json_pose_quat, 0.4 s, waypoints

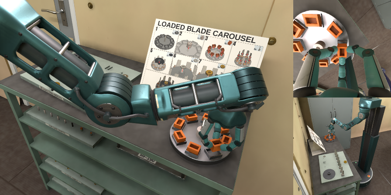R 293 -477 70, 0 0 -100, -100 -8 0, 25, tips 0 -22 152, 19 11 152, -17 10 152. Base. Camera -165 -396 523, 77 22 -59, 30 -95 4
{"arm": {"position": [0.293, -0.477, 0.070], "rotation": [0.001, -0.734, 0.679, 0.002], "gripper": 0.025, "thumb": [0.000, -0.022, 0.152], "index": [0.019, 0.011, 0.152], "middle": [-0.017, 0.010, 0.152]}, "base": [0.000, 0.000, 0.000]}

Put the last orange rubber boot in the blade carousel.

{"arm": {"position": [0.294, -0.479, 0.060], "rotation": [0.001, -0.729, 0.685, 0.002], "gripper": 0.011, "thumb": [0.000, -0.011, 0.147], "index": [0.005, 0.001, 0.144], "middle": [-0.004, 0.002, 0.145]}}
